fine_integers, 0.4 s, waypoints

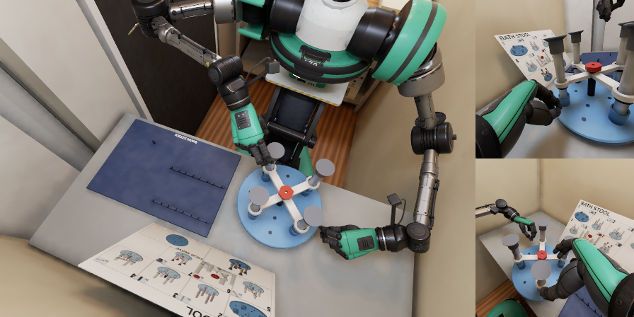R 388 -18 251, -22 42 -88, 89 45 0, 76, tips 16 0 124, 23 93 124, 6 88 125, -10 40 62, -22 40 56. L 480 231 82, -13 -54 -83, -74 61 -28, 0, tips 16 -45 123, 23 -51 125, 6 -48 124, -10 -43 56, -22 -42 51. Base. Camera 715 36 804, -42 -17 -89, -43 90 2
38847,-1842,25145,-14121,-22975,-3537,7559,1601,-17,12354,2321,9291,12427,600,8792,12499,-1022,4049,6220,-2183,3986,5585,48042,23109,8161,10555,-24947,6634,0,1595,-4478,12296,2318,-5144,12496,612,-4756,12355,-1013,-4261,5576,-2175,-4157,5079,0,0,0

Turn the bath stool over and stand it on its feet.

39217,-2443,26470,-14106,-22966,-3502,7031,1486,438,12455,2417,8941,12507,608,8904,12493,-1010,4032,6572,-2094,3982,5921,48058,23126,8148,10557,-24946,6630,0,1753,-6027,11584,2093,-4228,12097,529,-4196,12080,-1050,-4215,5585,-2129,-4144,5108,7,8,2
